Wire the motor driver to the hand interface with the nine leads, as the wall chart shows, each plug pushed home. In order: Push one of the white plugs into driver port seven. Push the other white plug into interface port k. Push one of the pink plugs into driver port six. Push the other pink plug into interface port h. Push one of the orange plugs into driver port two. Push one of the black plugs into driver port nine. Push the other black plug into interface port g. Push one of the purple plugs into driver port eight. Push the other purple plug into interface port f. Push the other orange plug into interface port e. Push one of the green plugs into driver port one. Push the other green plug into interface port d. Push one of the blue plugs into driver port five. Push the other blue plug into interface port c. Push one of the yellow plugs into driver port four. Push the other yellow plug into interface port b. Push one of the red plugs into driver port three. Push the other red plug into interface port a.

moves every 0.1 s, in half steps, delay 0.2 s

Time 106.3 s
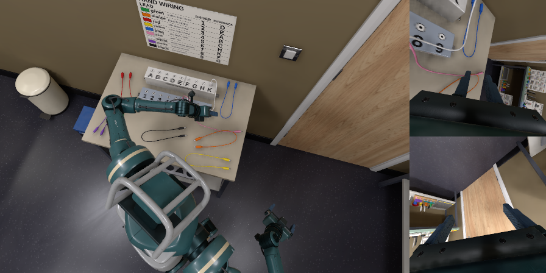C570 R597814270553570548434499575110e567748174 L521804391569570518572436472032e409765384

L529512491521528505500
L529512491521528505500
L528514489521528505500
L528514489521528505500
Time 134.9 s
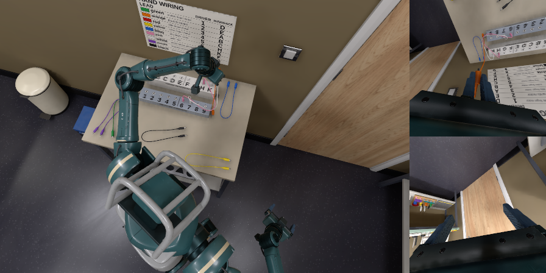C570 R597814270553570548434499575110e567748174 L516723392526591531426498568013e438713383

L502464499508502493500
L500478500504502495500
hold
hold
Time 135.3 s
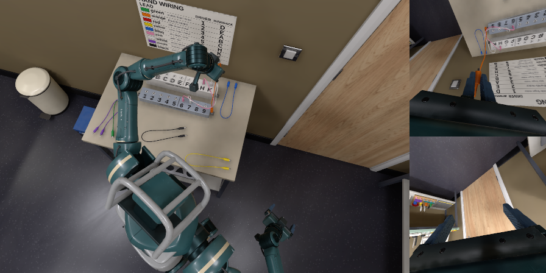C570 R597814270553570548434499575110e567748174 L516715392531588536427499568013e437709382

hold
hold
L489496508
L477490517502502499500
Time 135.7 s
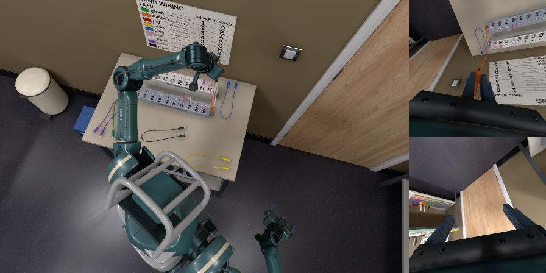C570 R597814270553570548434499575110e567748174 L516715392532588536427499568013e437709382

L472486520
L472486520502502499500
L472486520504502498500
L470488521
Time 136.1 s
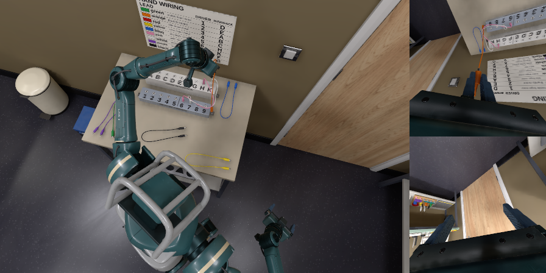C570 R597814270553570548434499575110e567748174 L511713396533587536428499569013e434710382

L471488518502502499500
L472488520502502499500
L472486520
L472486520503502496500
